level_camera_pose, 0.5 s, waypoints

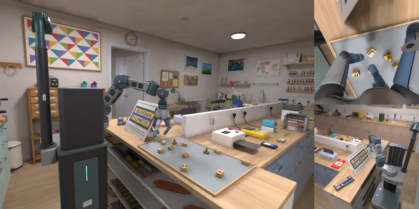R 39 317 1020, -1 100 0, 93 1 -36, 26, tips 0 -22 158, 124 0 138, 0 23 157, -124 0 138. Base. Camera 417, 0 13 99, 100 -3 0
R510579505499600500593501464026t500500500i500500500m500500500r500500500 B500500500

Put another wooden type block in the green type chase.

R513581504500600500596500473026
